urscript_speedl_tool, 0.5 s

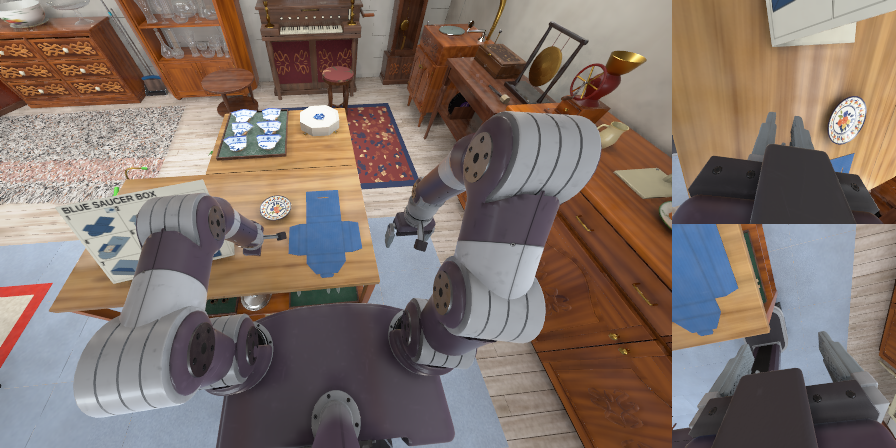R 211 607 341, 0 100 0, 100 0 8, 94. L -284 714 388, -22 91 36, 4 -36 93, 24. Base. Camera 796, 0 83 55, 100 0 0

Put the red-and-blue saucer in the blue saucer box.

speedl(in_tool([0.001, 0.000, 0.000, 0.00, 0.00, 0.00]), a=5) # right
rq_move(0) # right
speedl(in_tool([0.061, 0.105, 0.004, -0.61, 0.26, -0.16]), a=5) # left
rq_move(190) # left
set_base([0.000, 0.000, 0.000])
